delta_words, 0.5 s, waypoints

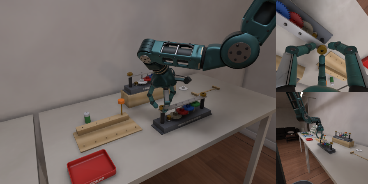R 90 351 655, 1 100 0, -80 0 -61, 37, tips 0 -27 152, 23 14 152, -23 13 152. Base. Camera 1257, -1 40 92, 100 3 0

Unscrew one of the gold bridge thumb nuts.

R right 0 tipaway 0 close 14t500507500i492495500m506497500 B500500500
